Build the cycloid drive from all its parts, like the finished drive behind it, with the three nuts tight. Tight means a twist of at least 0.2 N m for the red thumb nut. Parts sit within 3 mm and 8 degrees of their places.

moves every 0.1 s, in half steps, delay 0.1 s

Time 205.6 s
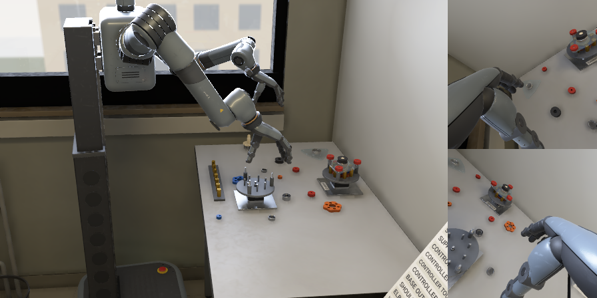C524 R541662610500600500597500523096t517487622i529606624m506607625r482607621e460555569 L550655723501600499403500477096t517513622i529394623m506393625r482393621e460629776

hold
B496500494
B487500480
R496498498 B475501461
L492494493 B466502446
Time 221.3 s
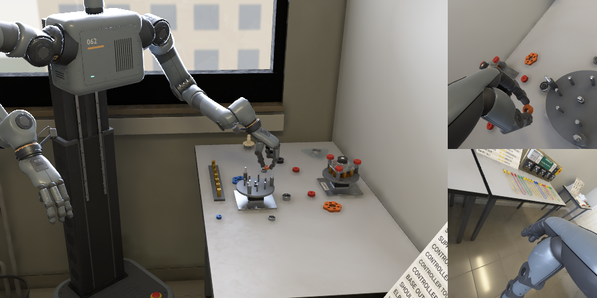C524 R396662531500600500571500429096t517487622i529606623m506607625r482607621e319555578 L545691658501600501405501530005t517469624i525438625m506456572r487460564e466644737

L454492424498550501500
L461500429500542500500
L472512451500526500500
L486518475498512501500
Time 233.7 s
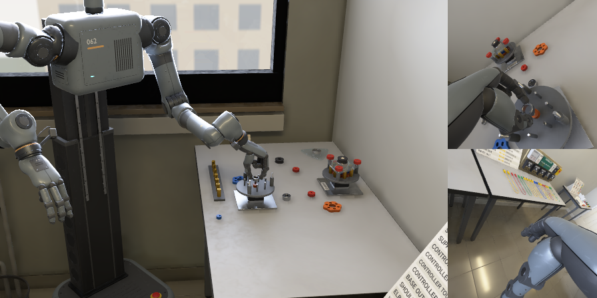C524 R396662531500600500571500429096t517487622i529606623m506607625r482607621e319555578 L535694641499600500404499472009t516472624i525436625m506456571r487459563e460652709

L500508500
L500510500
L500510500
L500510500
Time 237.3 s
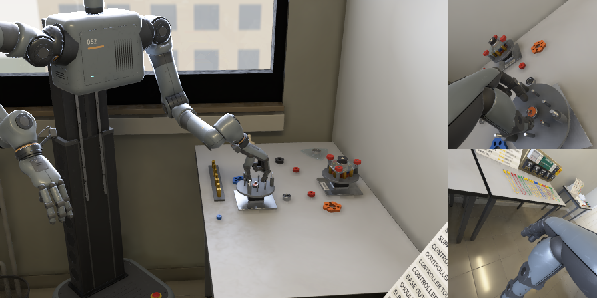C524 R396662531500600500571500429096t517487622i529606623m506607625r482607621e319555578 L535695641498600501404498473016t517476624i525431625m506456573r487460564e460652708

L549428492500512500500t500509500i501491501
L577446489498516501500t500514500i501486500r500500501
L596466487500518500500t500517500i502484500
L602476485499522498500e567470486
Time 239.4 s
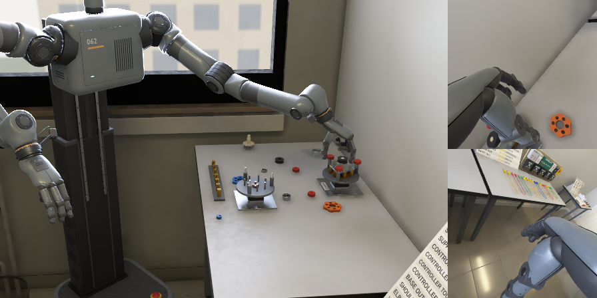C524 R396662531500600500571500429096t517487622i529606623m506607625r482607621e319555578 L603671632499600500402500521046t517497624i527411625m506456575r487460567e502619685

R500520500e500520500 L498520501e501520504
R500532500e500532500 L500532500e501534502
R500542500e500542500 L502542499e500542500
R500552500e496554498 L502552499e499546498
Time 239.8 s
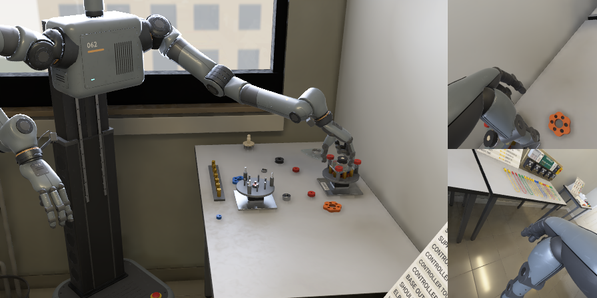C524 R396666531500600500571500429096t517487622i529606623m506607625r482607621e319559578 L602675632500600500402500520046t517497624i527411625m506456575r487460567e502623685

R500556500e493562498 L500558500e498546497
R500550500e496554498 L500550500e499544498
R500544500e502544499 L500542500e500544500
R500540500e503540500 L500540500e498544501
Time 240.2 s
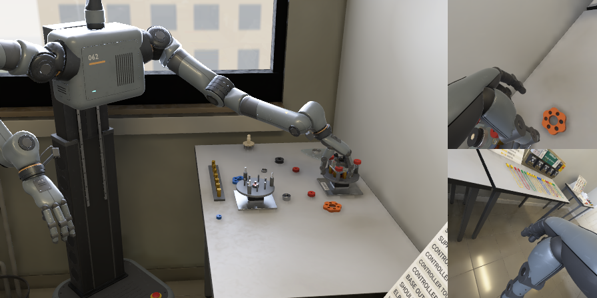C524 R396678531500600500571500429096t517487622i529606623m506607625r482607621e318571577 L602687632499600500402499520046t517497624i527411625m506456575r487460567e502633685

R500544500e500544500 L500544500e498544501
R502544499e500544500 L500544500e500544500
R500546500e500546500 L500544500e500544500
R500544500e500544500 L500544500e500544500
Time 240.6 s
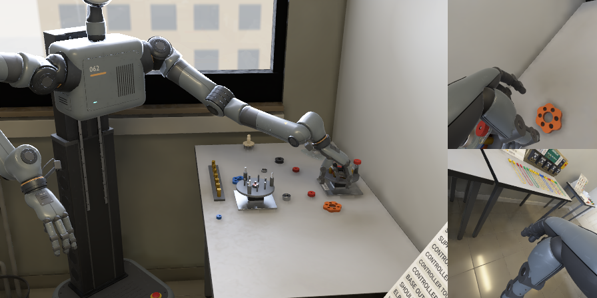C524 R396687531500600500571500429096t517487622i529606623m506607625r482607621e319580577 L603696632499600500402500520046t517497624i527411625m506456575r487460567e502642685

R500540500e500542500 L500542500e498544501
R498542501e500542500 L500542500e498544501
R500540500e500540500 L498542501e498544501
R500536500e503534500 L498536501e500542503
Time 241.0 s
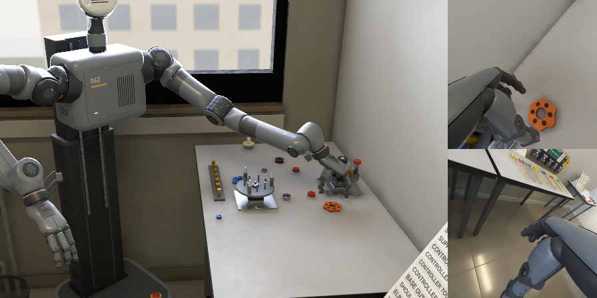C524 R396697531500600500571500429096t517487622i529606623m506607625r482607621e319590577 L603705632500600500402500520046t517497624i527411625m506456575r487460567e502652685

R500524500e507520502 L500522500e501538504
L501510502
L501502502
hold
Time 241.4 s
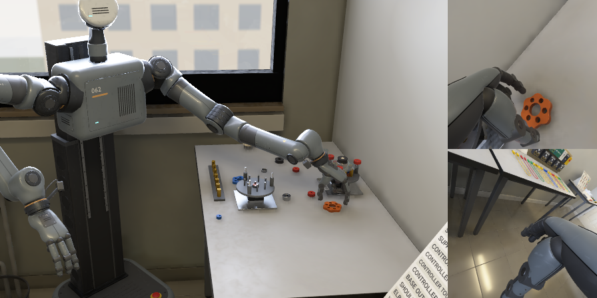C524 R396702531500600500571500429096t517487622i529606623m506607625r482607621e320594578 L602711632499600500402500520046t517497624i527411625m506456575r487460567e502659685

hold
hold
L502512499t500499500i500501500
L503522500t500498500i500503500m500500499r500500499
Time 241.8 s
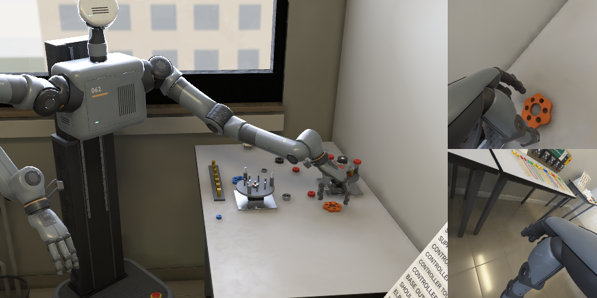C524 R396702531500600500571500429096t517487622i529606623m506607625r482607621e319594578 L602711632500600500402500520046t517497624i527411625m506456575r487460567e503659685

L500524500m500500498r500500498
L500520500t499500500i500501500m500500501r500500501
Lt500500499i500499500m500500501r500500501
L500504500t501500500
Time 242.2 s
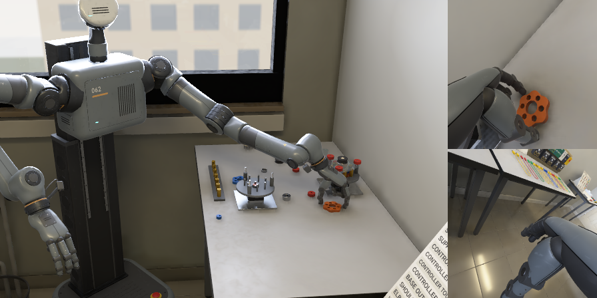C524 R396702531500600500571500429096t517487622i529606623m506607625r482607621e319594578 L603715632500600500402500521043t517495624i527414625m506456574r487460566e502658683

Lt501500500i500498500
L500504500500500500500i500498500
hold
Lt499500500i500498500
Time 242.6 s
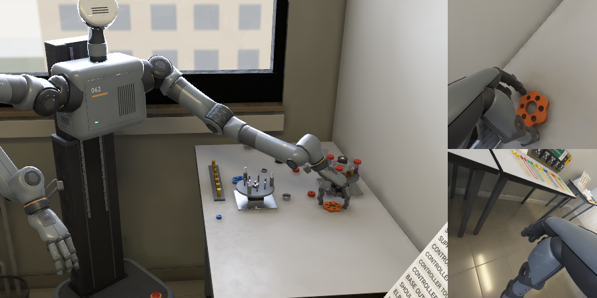C524 R396702531500600500571500429096t517487622i529606623m506607625r482607621e319594578 L603715632500600499402500521044t517495623i527414625m506456575r487460567e502658683

Li500498500
Li500498500
L500502500t500498500i500502500
Lt500496500i499505500
Lt500496500
Lt500496500i499505500
Lt500497500i499505500
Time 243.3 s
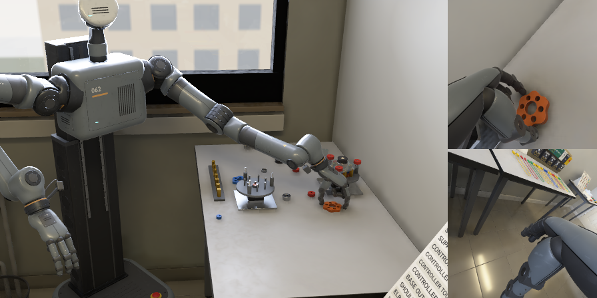C524 R396702531500600500571500429096t517487622i529606623m506607625r482607621e319594578 L603715631500600499402500521040t517492623i527415625m506456575r487460567e502658683

Lt500497500i499505500
Lt500501500i500501500
Lt501498500i500504500m500500499r500500499
Lm500500497r500500497
Lt500496500
Li500504500m500500497r500500497
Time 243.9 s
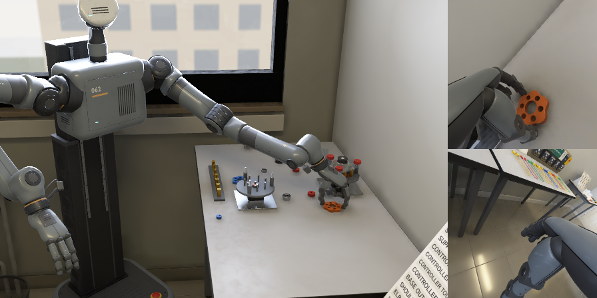C524 R396702531500600500571500429096t517487622i529606623m506607625r482607621e319594578 L603715631500600499402500520037t517491623i527417625m506456573r487460565e502658683

Li500505500m500500497r500499498
Lr500499498
hold
R500492500e500492500 L498494501e500492500
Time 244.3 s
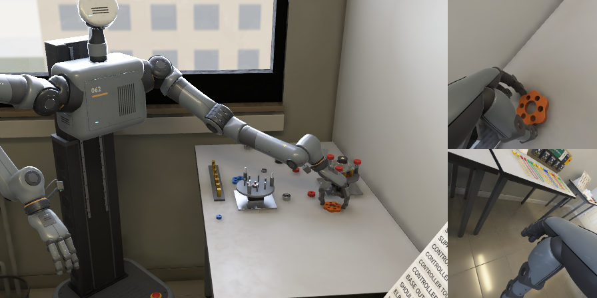C524 R396702531500600500571500429096t517487622i529606623m506607625r482607621e319594578 L603715631500600499402500520036t516490623i527418625m506456569r487459562e502658683

R500476500e500476500 L498478501e500478500
R500460500e501460502 L500460500e501462502
R498450501e504448502 L501448502e502458503
R498450501e504448502 L501448502e501460502
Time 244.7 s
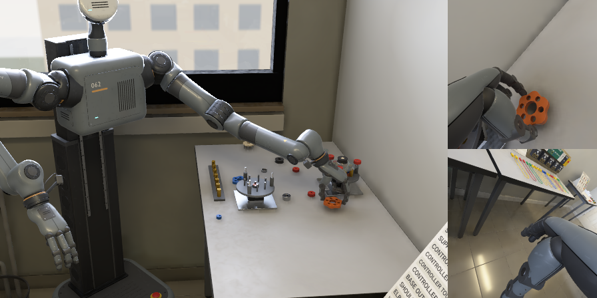C524 R396696531500600500571500429096t517487622i529606623m506607625r482607621e320589578 L603709631500600500402500521036t516490623i527418625m506456569r487459562e502654684

R500458500e501456502 L500456500e500462500
R500462500e500460500 L500462500e500462500
R500462500e500462500 L500462500e500460500
R500462500e499462498 L500460500e500460500
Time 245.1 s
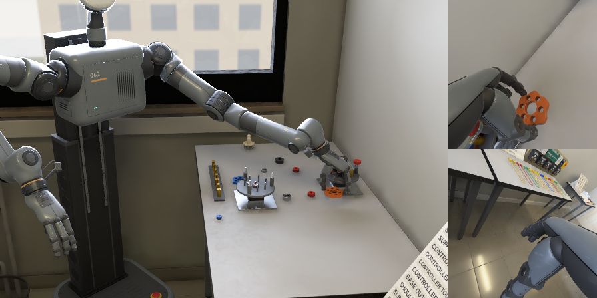C524 R396686531500600500571500429096t517487622i529606623m506607625r482607621e320579578 L603700632500600500402500520036t516490623i527418625m506456569r487459562e502646684

R498464501e499466498 L500462500e500460500
R498472501e495476496 L500472500e498460497
R500486500e495490496 Le498474497
L500498500
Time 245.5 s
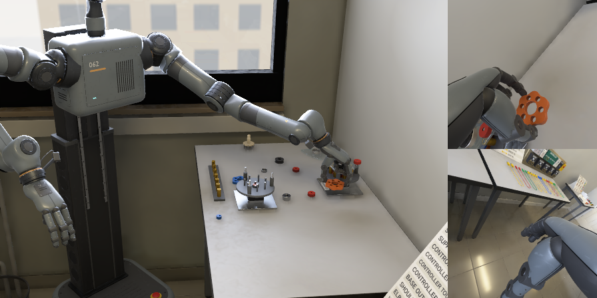C524 R396679531500600500571500429096t517487622i529606623m506607625r482607621e320572578 L603693632500600500402500521036t516490623i527418625m506456569r487459562e502637684

hold
hold
hold
L482496503
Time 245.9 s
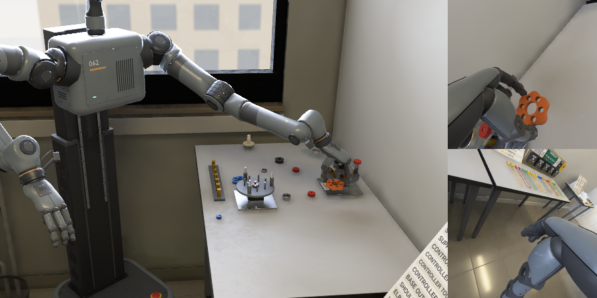C524 R396680531500600500571500429096t517487622i529606623m506607625r482607621e319572578 L603693632500600500402500521036t516490623i527418625m506456569r487459562e502636683

L461492505
L437488510
L418478515500502500500
L403476519
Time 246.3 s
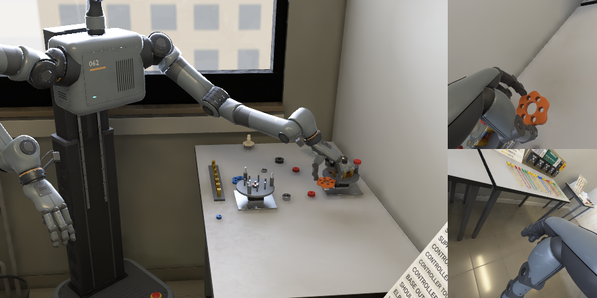C524 R396680531500600500571500429096t517487622i529606623m506607625r482607621e319572578 L593691633500600500402500521036t516490623i527418625m506456569r487459562e499644691

L397474521
L396476519500502503500
L395478518
L395482518501502502500
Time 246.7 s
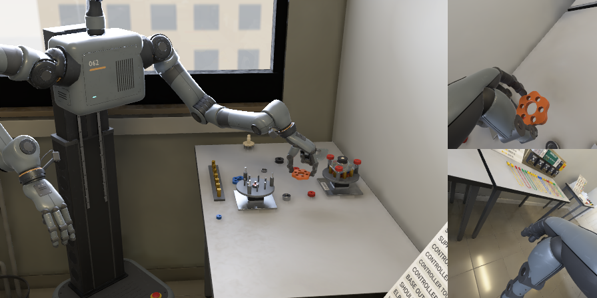C524 R396680531500600500571500429096t517487622i529606623m506607625r482607621e319572578 L572686637501600499402501522036t516490623i527418625m506456569r487459562e488656705

L393488519501502502500
L393494519501502502500
L396502519501502502500
L408520515501502502500
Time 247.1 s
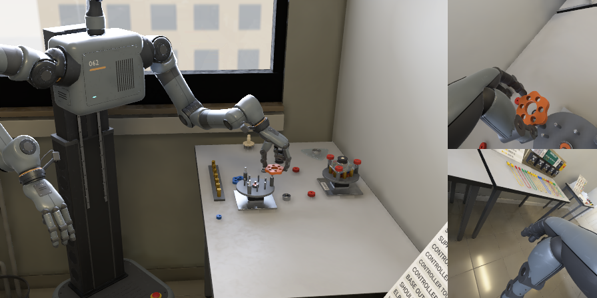C524 R396680531500600500571500429096t517487622i529606623m506607625r482607621e319572578 L549683641501600499403501523036t516490623i527418625m506456569r487459562e475664715

L426538512
L458542507e468506527
L485536504
L498522501
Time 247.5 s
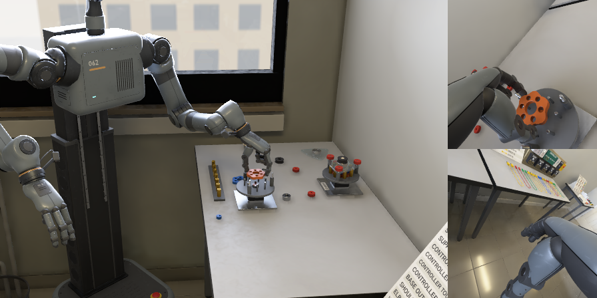C524 R396679531500600500571500429096t517487622i529606623m506607625r482607621e319572578 L536690643501600499403501524036t516490623i527418625m506456569r487459562e464667721

hold
hold
L499500498
hold
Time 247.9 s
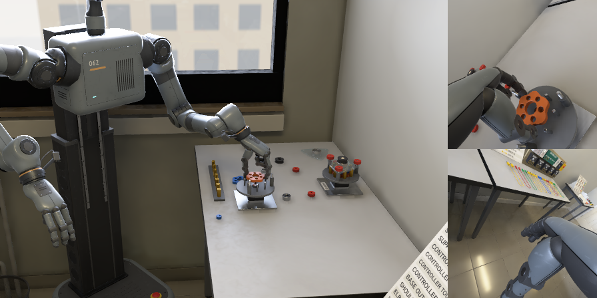C524 R396680531500600500571500429096t517487622i529606623m506607625r482607621e319572578 L536692643500600500403500524036t516490623i527418625m506456569r487459562e464667722

L502502499497500502500
L503502500495500504500
L501506502t502496500
L501508502497500500500
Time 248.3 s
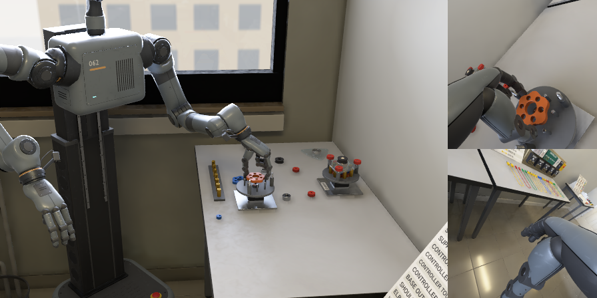C524 R396680531500600500571500429096t517487622i529606623m506607625r482607621e319572578 L536693642499600497403499524036t516490623i527418625m506456569r487459562e464667722

L500510500
L500510500
L500512500
L500512500
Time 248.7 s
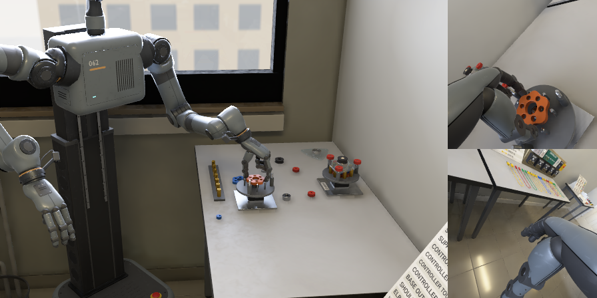C524 R396680531500600500571500429096t517487622i529606623m506607625r482607621e319572578 L536695642499600497403500524036t518490624i527418625m506456569r487459562e463667723

L498510501
L498510501t500496500
L500512500
L500512500
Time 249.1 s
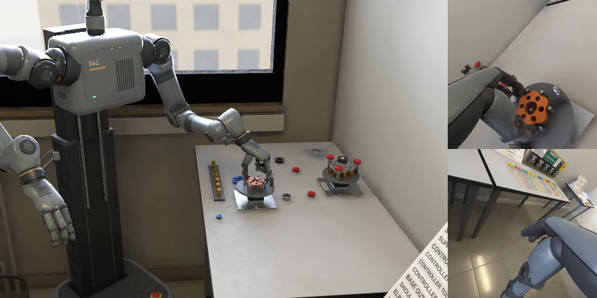C524 R396679531500600500571500429096t517487622i529606623m506607625r482607621e319572578 L536697643499600497403500524036t517490624i527418625m506456569r487459562e462667723

L500512500
L500510500
L500510500
L498510501
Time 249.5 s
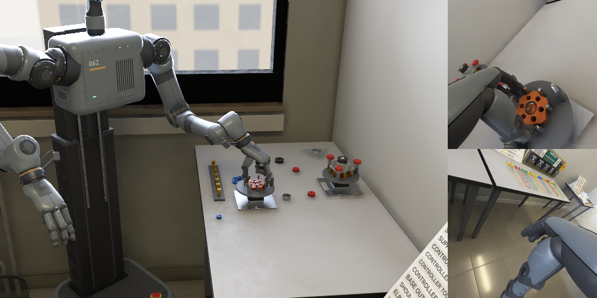C524 R396680531500600500571500429096t517487622i529606623m506607625r482607621e319572578 L536700642499600497403500524036t517490624i527418625m506456569r487459562e461667723

hold
L500500500
hold
hold
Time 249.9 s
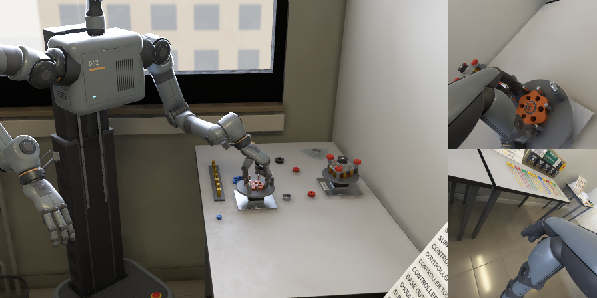C524 R396679531500600500571500429096t517487622i529606623m506607625r482607621e319572578 L536701642499600496403500524036t517490624i527418625m506456569r487459562e461668723

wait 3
Lt500497500i500503500
Lt500499500i500501500
Lt500501500i500499500
Li500499500
Lt500502500i500498500
Lt500502500i500498500
hold
hold
L500498500t500499500i500501500m500500506r500501505
L500486500t500493500i499506500
L500468500t500488500i499511500
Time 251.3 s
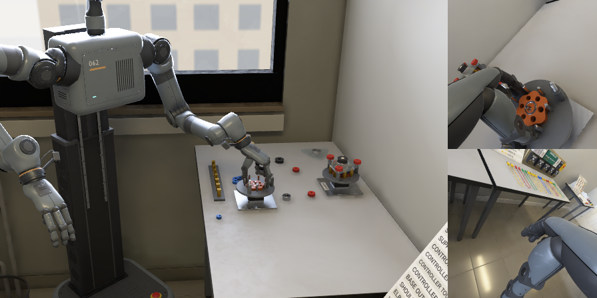C524 R396679531500600500571500429096t517487622i529606623m506607625r482607621e319572578 L536701642499600497403500524040t517493623i527416625m506457571r487459563e461668723

L495446496500506500500i499512500
L486428488500514500500t500492500i499505500
L468430469502522499500t500501500i500502500
L447448448503526500500t501500500i499506499m500500498r500500499
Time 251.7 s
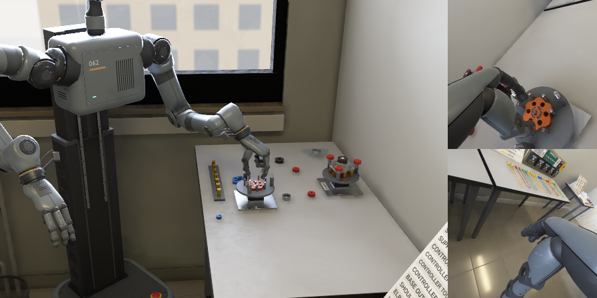C524 R396679531500600500571500429096t517487622i529606623m506607625r482607621e319572578 L535690641499600496404500528023t517481624i526428625m506456575r487460566e463667722

L433478436503530500500t500499500i500503500m500500499r500500501
L426502431502534499500t500495500m500500501r500500501
L429528434500536500500t500495500m500500501e501500492
L435548439500536500500i499504499m500500499r500500499
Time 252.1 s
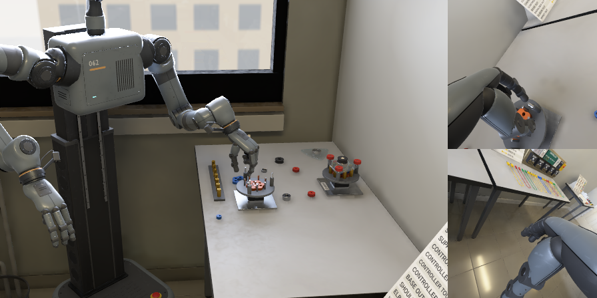C524 R396680531500600500571500429096t517487622i529606623m506607625r482607621e319572578 L522684628500600499413500549020t517480624i526431625m506456574r487460567e465667718

L441562447500534500500i500500499m500499500r500500499
L445570449500532500500i500499500m500500501
L453576455500528500500m500500501
L464578467500522500500r500500501
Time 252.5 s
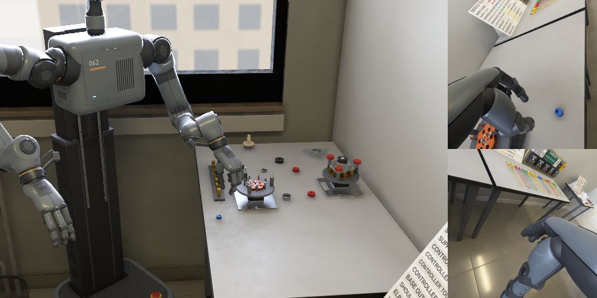C524 R396679531500600500571500429096t517487622i529606623m506607625r482607621e319572578 L509696616500600500428500569017t517477624i525432624m506456575r487460566e465667717

L478564481500514500500
L492546493500508500500
L500526500
L500512503
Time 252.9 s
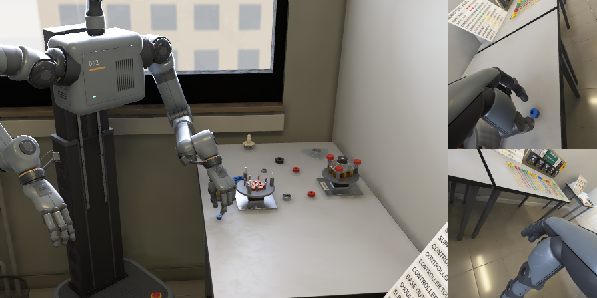C524 R396680531500600500571500429096t517487622i529606623m506607625r482607621e319572578 L504709611500600501436500577017t517477624i526431625m506456575r487460567e464668716

hold
L500500500
Lt500499500i500501500
L502506499500504500500t500497499i500503499m500500499r500500499
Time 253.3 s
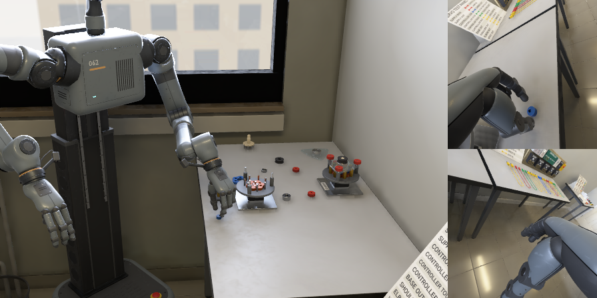C524 R396680531500600500571500429096t517487622i529606623m506607625r482607621e319572578 L504711611500600500437500577017t517477624i526431625m506456575r487460567e463668716

L502516499498510501500t500499500i500501500
L502522499t500498500i500502500
L502520499500504500500t500497500i500502500m500500498r500500498
L499512498t500501500i500499500m500500499r500500499
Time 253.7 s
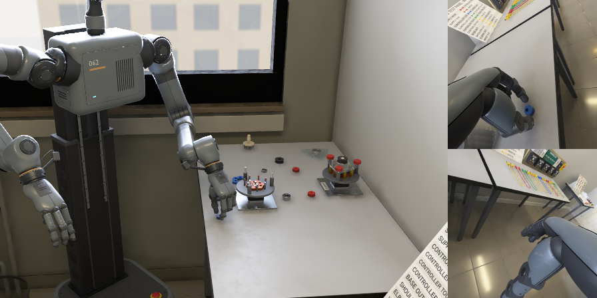C524 R396679531500600500571500429096t517487622i529606623m506607625r482607621e319572578 L504714611499600500440500580013t517474623i525433625m506456574r487460566e464668717

Lt500501500i500499500m500500501r500500501
hold
Lt500501500
Li500499501
Lt499502501
Lt500501501
Lt500495500i500505500
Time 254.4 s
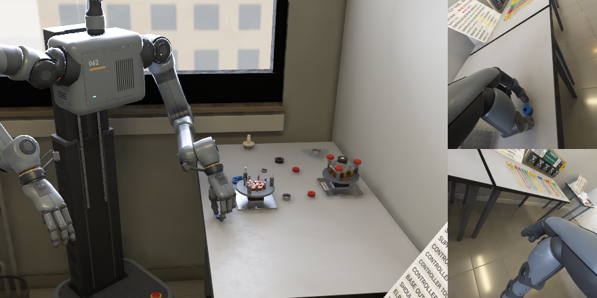C524 R396679531500600500571500429096t517487622i529606623m506607625r482607621e319572578 L504715610500600500441500581014t517476624i525433625m506456575r487460567e464668717

Lt500494500i499506500
Lt500494500i499507500
Lt500495500i499507500
Lt500495500i499507500
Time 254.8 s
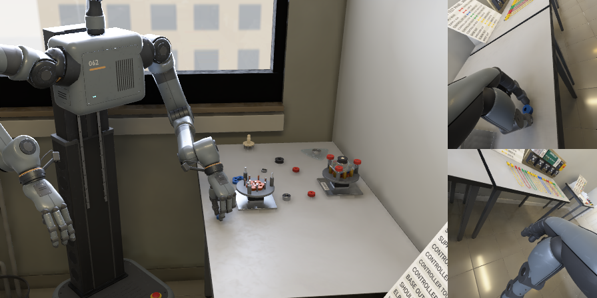C524 R396680531500600500571500429096t517487622i529606623m506607625r482607621e319572578 L504715610500600499441500581006t517470624i525438626m506456575r487460567e464668716

Lt500497499i499505498
Lm500500498r500500498
Lt501497499m500500497
Lr500500498
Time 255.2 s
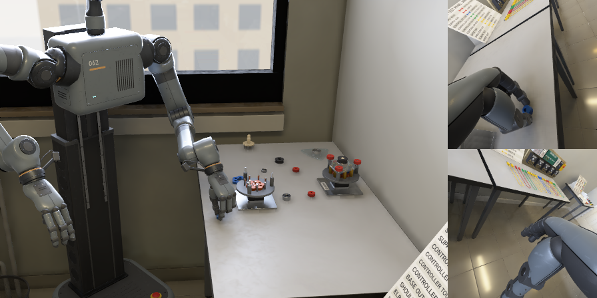C524 R396680531500600500571500429096t517487622i529606623m506607625r482607621e319572578 L504715610500600499441500581005t516469624i525440625m506456574r487460566e464668717

Lm500500498r500499498
hold
hold
L500494500
L500484500
